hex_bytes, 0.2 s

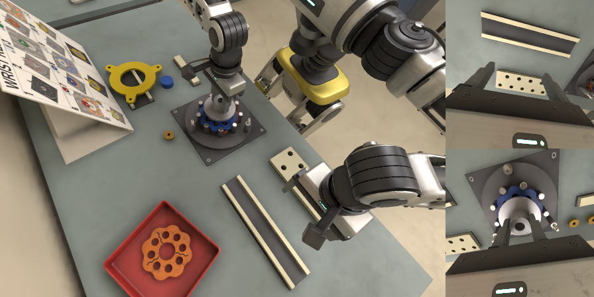R 33 471 380, 0 100 0, -56 0 83, 37. L 206 434 86, 0 100 0, -55 0 83, 99. Base. Camera 566, 7 89 45, 100 -8 0

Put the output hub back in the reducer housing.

802800839800800800FF0800800800800800800189800800800
